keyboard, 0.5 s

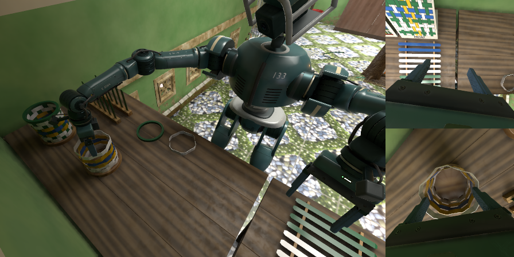R -393 590 455, -8 100 -5, -47 0 88, 104. L 272 413 146, -29 92 -26, -66 0 75, 90. Base. Camera 732, 1 74 68, 100 -2 0

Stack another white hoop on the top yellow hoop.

R> f6 w1 z3
